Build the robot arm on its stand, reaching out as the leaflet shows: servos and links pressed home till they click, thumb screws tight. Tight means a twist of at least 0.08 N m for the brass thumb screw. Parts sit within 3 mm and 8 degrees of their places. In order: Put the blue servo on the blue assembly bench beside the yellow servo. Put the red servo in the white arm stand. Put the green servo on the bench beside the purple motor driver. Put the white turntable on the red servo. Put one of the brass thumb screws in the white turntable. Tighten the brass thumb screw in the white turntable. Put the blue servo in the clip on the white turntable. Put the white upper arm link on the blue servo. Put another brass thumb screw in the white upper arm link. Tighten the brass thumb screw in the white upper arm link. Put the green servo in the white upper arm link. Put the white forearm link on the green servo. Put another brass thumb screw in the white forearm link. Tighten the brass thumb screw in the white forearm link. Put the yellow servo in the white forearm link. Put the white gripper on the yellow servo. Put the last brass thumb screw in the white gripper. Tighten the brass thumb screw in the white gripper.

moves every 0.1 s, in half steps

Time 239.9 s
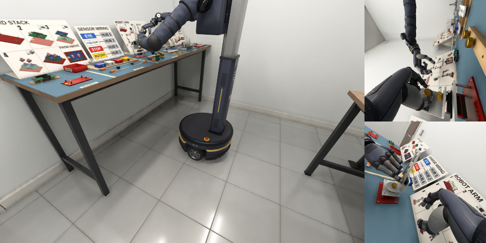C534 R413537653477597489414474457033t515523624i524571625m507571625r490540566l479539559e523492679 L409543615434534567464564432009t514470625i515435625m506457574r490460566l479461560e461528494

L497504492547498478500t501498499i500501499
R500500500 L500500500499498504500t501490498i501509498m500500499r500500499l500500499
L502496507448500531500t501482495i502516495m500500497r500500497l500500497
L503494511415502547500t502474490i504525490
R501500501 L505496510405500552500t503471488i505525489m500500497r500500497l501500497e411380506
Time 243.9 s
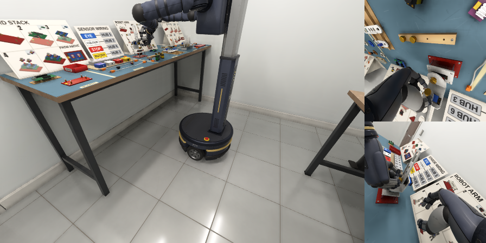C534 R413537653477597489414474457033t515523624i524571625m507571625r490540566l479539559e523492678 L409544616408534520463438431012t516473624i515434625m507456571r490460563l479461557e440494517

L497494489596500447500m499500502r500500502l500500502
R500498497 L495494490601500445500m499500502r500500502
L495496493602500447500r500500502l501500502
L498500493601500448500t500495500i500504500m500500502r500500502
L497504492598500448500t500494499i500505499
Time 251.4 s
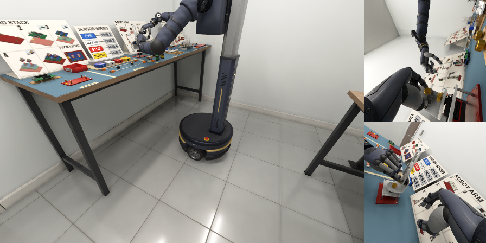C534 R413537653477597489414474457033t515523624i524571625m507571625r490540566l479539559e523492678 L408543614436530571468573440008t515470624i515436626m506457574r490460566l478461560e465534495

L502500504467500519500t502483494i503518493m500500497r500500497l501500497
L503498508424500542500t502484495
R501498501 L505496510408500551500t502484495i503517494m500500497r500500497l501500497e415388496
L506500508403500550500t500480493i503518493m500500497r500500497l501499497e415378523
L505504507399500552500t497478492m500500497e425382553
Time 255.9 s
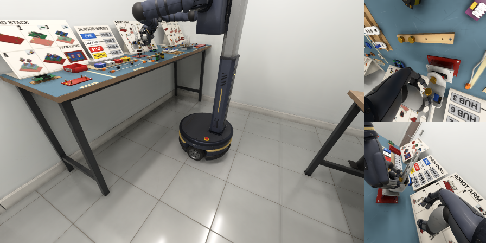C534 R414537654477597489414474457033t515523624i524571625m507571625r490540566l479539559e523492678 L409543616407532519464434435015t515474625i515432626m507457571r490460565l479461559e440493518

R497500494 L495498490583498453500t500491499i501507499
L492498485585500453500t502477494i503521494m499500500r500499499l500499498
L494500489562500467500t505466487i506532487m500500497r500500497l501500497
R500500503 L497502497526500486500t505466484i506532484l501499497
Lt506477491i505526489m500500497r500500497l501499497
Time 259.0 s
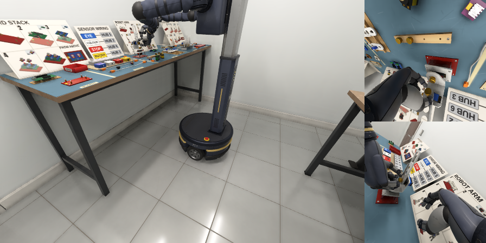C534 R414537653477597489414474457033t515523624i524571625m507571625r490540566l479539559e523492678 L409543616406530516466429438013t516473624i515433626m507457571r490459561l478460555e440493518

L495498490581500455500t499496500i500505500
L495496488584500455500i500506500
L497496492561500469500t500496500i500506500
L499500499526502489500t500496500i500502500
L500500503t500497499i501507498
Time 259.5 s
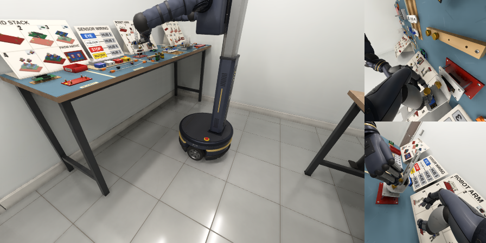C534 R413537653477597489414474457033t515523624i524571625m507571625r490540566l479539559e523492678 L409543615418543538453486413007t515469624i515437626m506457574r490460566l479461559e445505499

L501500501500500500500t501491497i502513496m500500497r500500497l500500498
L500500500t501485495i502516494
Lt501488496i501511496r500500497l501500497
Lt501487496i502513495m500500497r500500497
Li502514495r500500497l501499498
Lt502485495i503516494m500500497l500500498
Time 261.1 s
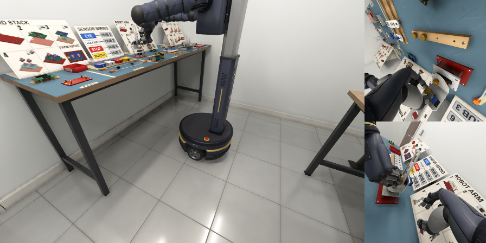C534 R413537653477597489414474457033t515523624i524571625m507571625r490540566l479539559e523492678 L409543615412538527457455422005t519468624i516439625m506455563r490458556l478458551e441497507

L500500497t496484494i502517494
L503498500489500506500i501515494
L503498503472500516500t498489496i502512496
R501498501 L503498503466500520500i502512496
L503498503466500520500t498487496i502514496
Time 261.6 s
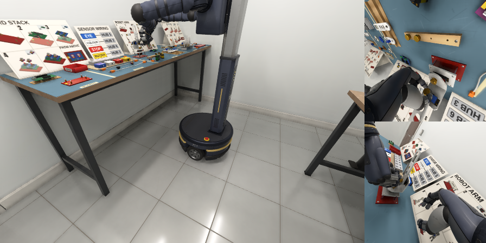C534 R413537653477597489414474457033t515523624i524571625m507571625r490540566l479539559e523492678 L409544615408534521462439431006t518468624i516439625m506455563r490457556l478458551e440494513

L503498503474500514500t497483494i503517494
L501498501486500506500t496482493i503519493
Li503518493
Lt495484494i503517493
Li503517494
hold
Lt494483494i503518494
hold
L503496500
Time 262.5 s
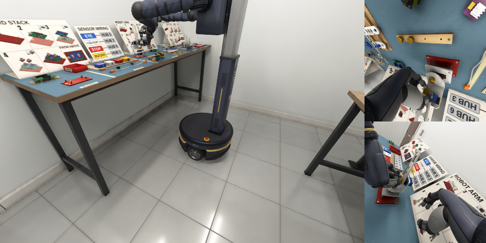C534 R413537653477597489414474457033t515523624i524571625m507571625r490540566l479539559e523492678 L409544615406531517466429439005t519467624i515440625m506455563r490457556l478458551e439492518

Lt493485495i503516494
Lt493486495i503515494
Lt492487496i503514495
Lt492487495
Lt492485494i502516494
Lt495490497i501511497
L501496501499500501500t499498499i500503499
Lt500501500i500499500
Lt500503500i501498500
Lt500503500i500497500
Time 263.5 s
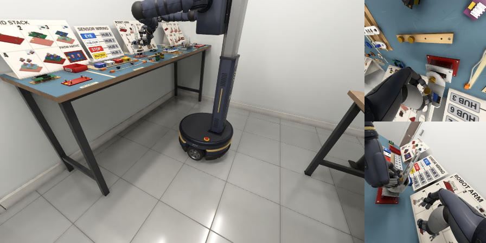C534 R413537653477597489414474457033t515523624i524571625m507571625r490540566l479539559e523492678 L409543615406530517466428439008t518469624i516437626m506455563r490457556l478458551e439492518

Lt500505500i500496500m500500501r500501501l500500501
L501502499t498504500i499496500m500501505r500502504l501502503
Lt497504501m500501504r500501503l501502505
L500500497t496503501m500501504r500502506l500501503
Lt496503501m500502505r500501504l500500502
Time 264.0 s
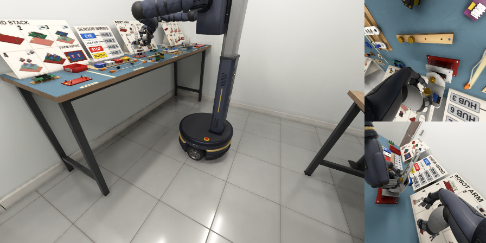C534 R413537653477597489414474457033t515523624i524571625m507571625r490540566l479539559e523492678 L409543615406530517466428439014t518473624i515432626m506456566r490458559l479460555e439492518

R505500491t500497500i500502500m500502500 L504496493501498499500t496504500r500500504l500500502
R520504466499504499500 L521486473504494493500m500501504r500499503
R537506439500508497500t500498500i500502500 L522468452510488482500t497505500r500500502l500500502
R554508417501510496500e522470523 L490440440520480466500t500501500m500499502r500500502l500500502
R560512406501512496500 L454420434525472455500t501499500
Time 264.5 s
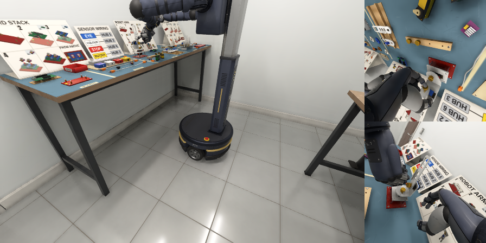C534 R419538644478597490412475460037t515521624i524573625m507573625r490540566l479539559e527489682 L412539608409539512463435433017t513477624i515432626m506458572r490459564l478460557e439488508

R557514401500514494500 L436414437527470449500r500501501
R554516398498516493500 L431422443530468446500t501501500i500498500m500499502r500501501
R553516397500518492500 L434432451530468446500l501501501
R553512394500522492500 L440444459529468448500i500498500
R551512393501528490500 L446456467529468448500
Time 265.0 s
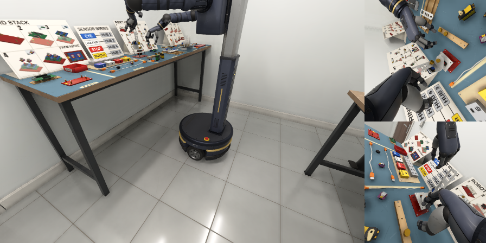C534 R437542613483598493405482476037t515521624i524573625m507573625r490540566l479539559e525493680 L394518591439579505467480408019t515477624i515429626m506457574r490460566l479461559e441481494

R546514393502532489500e442530439 L452466476529468448500
R540514393502538486500e429526420 L457476482527468449500
R536514395502544483500e424526402 L460484491527468449500
R530520401502544483500e431526394 L464494495526470451500
R524524417502538486500e447524401 L469498499523474456500
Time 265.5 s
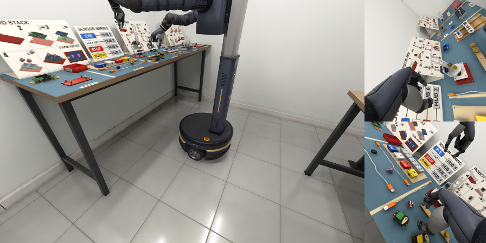C534 R448547584494600499401495513037t515521624i524573625m507573625r490540566l479539559e507501657 L384512587481597517496516401019t515477624i515429626m506457574r490460566l479461560e440483497

R517532445501524490500e472524432 L477498501518480468500
R509532473500512494500e490520461 L487498502512486478500
R504520490500506497500 L496498502507492490500
R501506499
hold
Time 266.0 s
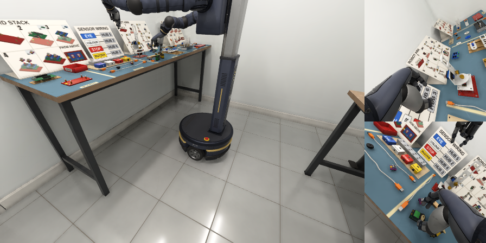C534 R451553576499600500403500526037t515521624i524573625m507573625r490540566l479539559e503506646 L381512587497597526511526404019t515477624i515429626m506457574r490460566l479461560e440485499

hold
hold
hold
R501500501 L500502500
hold
hold
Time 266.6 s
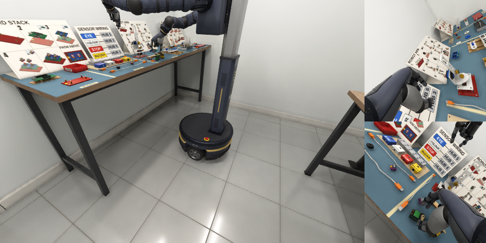C534 R451553576499600500403500525037t515521624i524573625m507573625r490540566l479539559e503506646 L381512587497597526511526404019t515477624i515429626m506457574r490460566l479461560e440485499

R501510501
R501522501500498500500t500501500i500499500
R501526501t501506499i500497499m500497499r500500499
R501524501t500501500i500499500m500499500
R500520500t500505499i500498499m500497499
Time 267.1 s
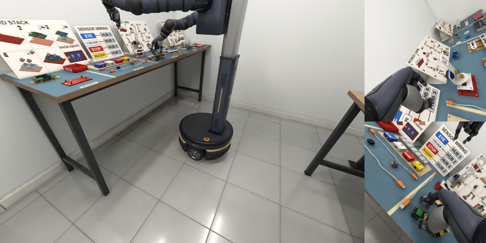C534 R451558576500600500403500524032t515524624i524571625m507571625r490540566l479539559e505508646 L381512587497597526511526404019t515477624i515429626m506457574r490460566l479461560e440485499

R500518500t500501501i500498501m500498501
R500512500t500503500i500496500m500496500
Rt500503501m500496501r500500501
R500500500t500504500i500495500m500495500
Rt500504500i500495500m500495500
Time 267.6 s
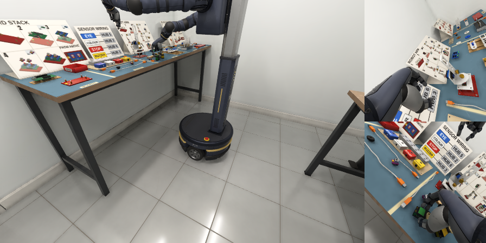C534 R451561576500600500403500524024t515527625i524567625m507566626r490540566l479539559e505510646 L381512587497597526511526404019t515477624i515429626m506457574r490460566l479461560e440485499

Rt500505500m500494500
Ri500495500m500495500
Rt500501500i500495500m500499500
Rt500502499i500499500m500498499
R500496500t500510497i499497499m499495498r500500499
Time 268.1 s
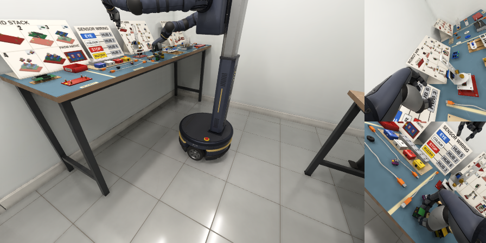C534 R451561576499600500403500524018t515529625i524562626m507562626r490540566l479539559e505510646 L381512587497597526511526404019t515477624i515429626m506457574r490460566l479461560e440485499

R500482500t501518495i499495498m499492497r500500497l501500497
R499462501503498500500t502522493i499491497m499490496e490476505
R496448504509494502500t502520493r500500497e485462502
R490440508517488505500i498490496m500489495r500500497l501500498e482454500
R482448511527480509500r500500497l500500498e483460495
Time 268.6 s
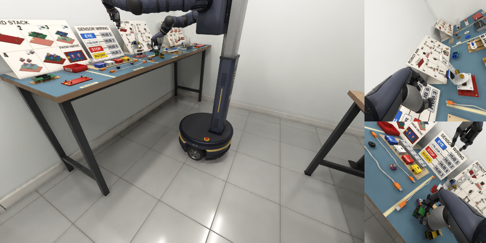C534 R450550577497600507402496519015t515532624i524562625m506562626r491540563l479539556e502502647 L381512587497597526511526404019t515477624i515429626m506457574r490460566l479461560e440485499

R475462515536474511500r500500497l500500498e488476492
R474470517542470513500i499490497r500500497l500500498e494490495
R474472520543468515500e500504497
R476474521543468515500m499489496r500501497l500501498e503506503
R476474521540470515500e505504507
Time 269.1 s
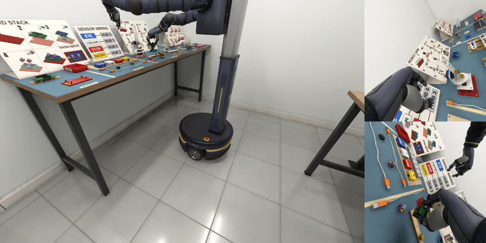C534 R442540584478589540402482487015t515532624i524562625m507562625r491540559l479540553e501500645 L381512587497597526511526404019t515477624i515429626m506457574r490460566l479461560e440485499

R476474521540470515500e501486511
R474476523543470515500r499501499l500501499
R474474523543468515500
R477474522543468515500 L500500500
R477476525542470516500r500501499l500501499
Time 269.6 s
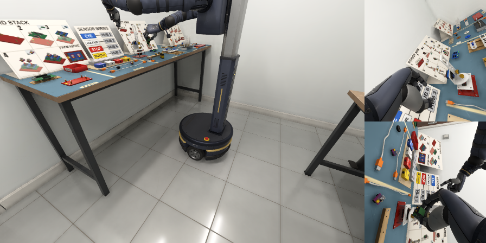C534 R434532591452562562415482451015t515532624i524562625m506561626r490541557l478541552e500491649 L381512587497597526511526404019t515477624i515429626m506457574r490460566l479461560e440485499

R477476525540470515500
R476476527542468513500
R475476528542468513500e508448526
R476476530542470513500
R477478528542470513500
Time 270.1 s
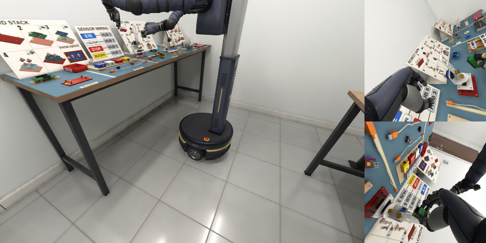C534 R426524598426528562435498424015t515532624i524562625m506561626r490542556l478542551e502478656 L381512587497597526511526404019t515477624i515429626m506457574r490460566l479461560e440485499

R476478527539472514500e517480532
R473478527535474512500e522494536
R469484528527478509500e520500532
R466488529522484506500e515504525
R471492520512492505500e508506512
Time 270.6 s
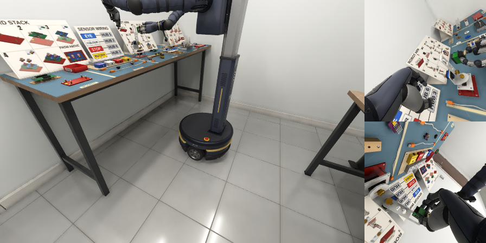C534 R418519604413504549452516414015t515532624i524562625m506561626r490542556l478542551e507476664 L381512587497597526511526404019t515477624i515429626m506457574r490460566l479461560e440485499

R479496511e503506503 Le499490499
R488498505
R494500503
R497502503
hold
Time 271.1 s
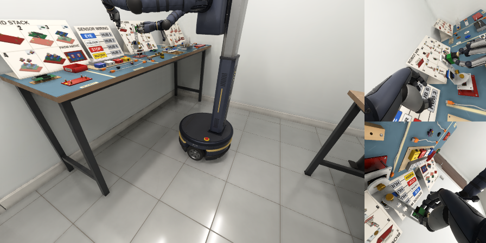C534 R413518607412501547454518413015t515532624i524562625m506561626r490542556l478542551e507477665 L381512587497597526511526404019t515477624i515429626m506457574r490460566l479461560e440484499

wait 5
R501498499
hold
hold
hold
R494502503504496501500
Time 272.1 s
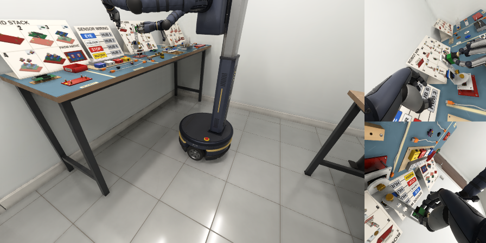C534 R414518607412501547454518413015t515532624i524562625m506561626r490542556l478542551e507477665 L381512587497597526511526404019t515477624i515429626m506457574r490460566l479461560e440484499

R489504506507494504500
R490502508
R493500505501498501500
R494498503
R494498503
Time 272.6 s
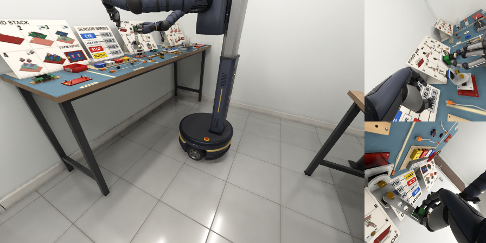C534 R411518608410497544456520412015t515532624i524562625m506561626r490542556l478542551e508478665 L381512587497597526511526404019t515477624i515429626m506457574r490460566l479461560e440484499

hold
R497500503
hold
hold
hold
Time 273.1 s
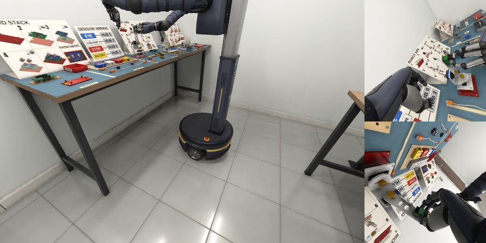C534 R410518609410497544456520412015t515532624i524562625m506561626r490542556l478542551e508478665 L381512587497597526511526404019t515477624i515429626m506457574r490460566l479461560e440484499

hold
R499498501t501517495i498491497m499490496r500501500
R494500503t500514496i499493498m500492496
R489500506t500511497i499494498m500493497
R486500506t500510497i499495498m500494497
R489500506t500508498i499496499m499495498
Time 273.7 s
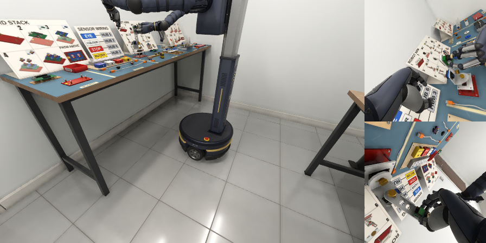C534 R408519610410497544456520412015t515531624i524562625m507561626r490543556l478542551e508478665 L381512587497597526511526404019t515477624i515429626m506457574r490460566l479461560e440484499

R490500505t500508498i499497499
R492498503l500500501
R493500505t500506499m500496499
R496500502t500502500i500499500m500499500l501500500
Rt500499500i500501500m500501500l500500499
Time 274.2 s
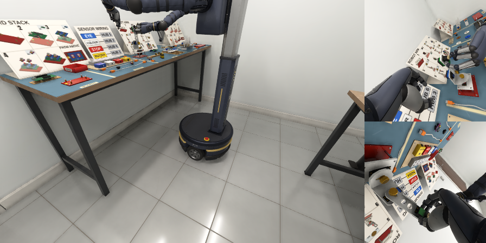C534 R406519611410497544456520412017t515530625i523562625m506561626r490543556l478542551e507479664 L381512587497597526511526404019t515477624i515429626m506457574r490460566l479461560e440484499

Rt500498500i500503500m500502500
Rt500497500i500504500m500504500
Rt500496500i500505500m500505500
Rt500495499i500505500m500507499r500499502l500499501
Rr500498506l501498505
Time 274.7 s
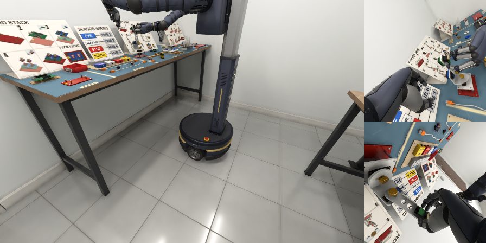C534 R406519611410497544456520412027t515525625i523567625m506567626r490543556l478542551e507479664 L381512587497597526511526404019t515477624i515429626m506457574r490460566l479461560e440484499

Rt500498500m500503500r500499505l501498504
Rr500499503l501498506
R503500500r500500502
R515500492500500503500r500500502l500500504
R526504486502500507500t500506500i500497501m500495500r500499505l500500503e501506501
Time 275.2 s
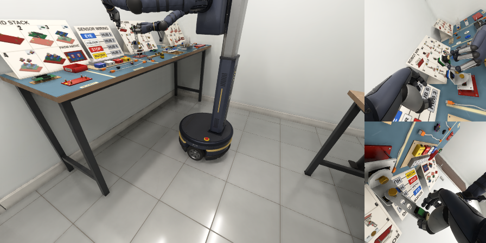C534 R407519610410497544456520412031t515523625i523569625m506570626r490541562l478539558e508479665 L381512587497597526511526404019t515477624i515429626m506457574r490460566l479461560e440484499

R525508490505502510500i501496501
R517512493505502512500t500506500i500495500m500494500
Rt500505500i500493500m500494500
R500502500502500504500t500505500i500493500m500494500
R499500501501500501500t500505500i500494500m500494500
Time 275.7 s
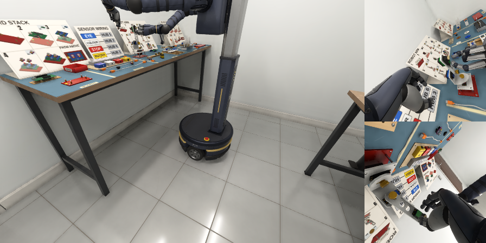C534 R411520608411488545454519413015t515531625i524561626m506562626r490540566l478539560e508483664 L381512587497597526511526404019t515477624i515429626m506457574r490460566l479461560e440484499

R499500501t500505500i500494500m500494500
R494498503t500505500
R493500505t501508497i499495498m500496498r500500499l501500499
R493500505t500503499i500499499m500499499l501500500
R493500505
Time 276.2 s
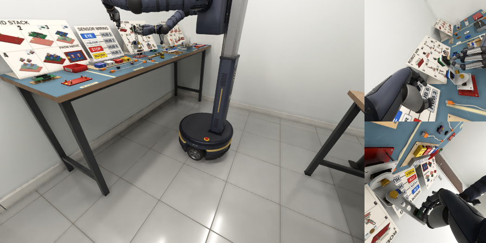C534 R409520609411489545454519413000t516540623i523554625m506555624r490540566l479539559e508483664 L381512587497597526511526404019t515477624i515429626m506457574r490460566l479461560e440483499

R492500503t499498501m500501501
R490500505
R490500508
R488498511
R488498511t501505498i500498499m500500501l500500499
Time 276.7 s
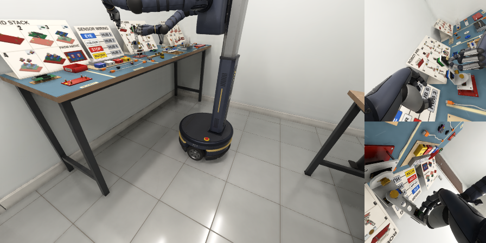C534 R408520609411489544454519413002t515538624i524555625m506553624r490540566l479539560e507483664 L381512587496597526511526404019t515477624i515429626m506457574r490460566l479461560e440483499

Rt501507498i499497499m500499500r500500497l500500497
R489498509
Rr500500497
Rr500500497l500500498
Rl500501498
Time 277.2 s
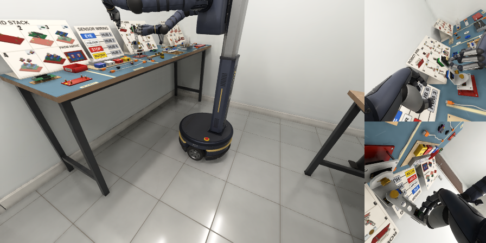C534 R408520609411489544454519413001t515538624i523555625m506553623r491540562l479539556e507483664 L381512587496597526511526404019t515477624i515429626m506457574r490460566l479461560e440483499

R493498507r500501498
R520500499496504499500l500501498
R550502489490508499500r499501498e506502508
R571510496474518496500t499496502i501502501m500503502r499501504l500499505
R573516518459530492500
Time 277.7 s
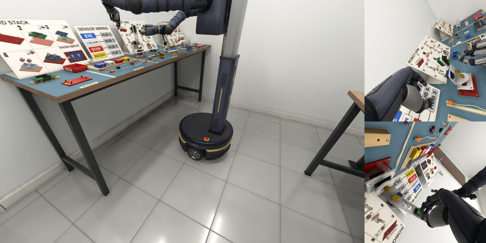C534 R419522610416498554446508416000t515541624i523554625m506554625r490541562l479539556e509485666 L381512587497597526511526404019t515477624i515429626m506457574r490460566l479461560e440484499

R564520531450536490500r500499506 L501498499
R553522540448536488500t500495500i500504500m500504500e523540516
R547524543448538488500t500487500i500512500m500512500r500500501e523534516
R546524542450538490500t500480500i500517500m500520500
R546524544450538490500t500481500i500518500m500518500
